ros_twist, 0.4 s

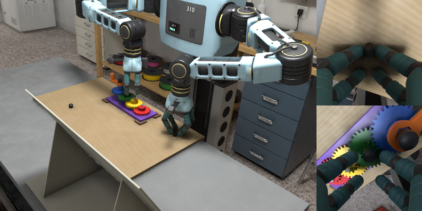R 351 -18 82, 0 0 -100, -65 -76 0, 25, tips 18 -21 131, 19 20 131, -19 16 131, -19 -16 131. L 349 217 27, 0 0 -100, 41 -91 0, 13, tips 19 14 132, 19 -15 132, -19 -14 131, -19 13 131. Base. Camera 1020 806 608, -61 -62 -49, -73 68 4

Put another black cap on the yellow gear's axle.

right_twist: {linear: {x: -0.003, y: 0.000, z: 0.011}, angular: {x: 0.00, y: 0.00, z: 0.00}}
right_gripper: {position: 0.024}
right_thumb: {thumb_x: 0.000, thumb_y: 0.000, thumb_z: 0.000}
right_index: {index_x: 0.000, index_y: 0.000, index_z: 0.000}
right_middle: {middle_x: 0.000, middle_y: 0.000, middle_z: 0.000}
right_ring: {ring_x: 0.000, ring_y: -0.003, ring_z: 0.000}
left_twist: {linear: {x: 0.000, y: 0.000, z: 0.000}, angular: {x: 0.00, y: 0.00, z: 0.00}}
left_gripper: {position: 0.013}
left_thumb: {thumb_x: 0.000, thumb_y: 0.010, thumb_z: -0.002}
left_index: {index_x: 0.000, index_y: -0.011, index_z: -0.002}
left_middle: {middle_x: 0.000, middle_y: 0.014, middle_z: 0.000}
left_ring: {ring_x: 0.000, ring_y: -0.014, ring_z: 0.000}
cmd_vel: {linear: {x: 0.000, y: 0.000}, angular: {z: 0.000}}
